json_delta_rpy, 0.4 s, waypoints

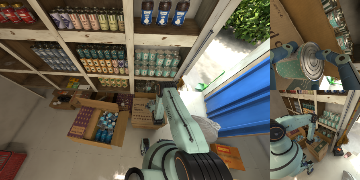R 455 48 161, 88 7 -47, 31 -84 44, 54, tips 0 -47 146, 8 5 144, -42 25 146. Base. Camera 40 213 1079, 52 2 -85, 4 -100 0

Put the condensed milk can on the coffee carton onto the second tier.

{"arm": {"position": {"x": -0.8, "y": 0.0, "z": 11.4}, "grip": 0.27, "thumb": {"thumb_x": 0.0, "thumb_y": 26.7, "thumb_z": -6.6}, "index": {"index_x": -20.0, "index_y": -12.0, "index_z": -15.0}, "middle": {"middle_x": 32.1, "middle_y": -23.4, "middle_z": -12.0}}, "base": {"forward": 0.2, "left": -0.1, "turn_left": 0.0}}
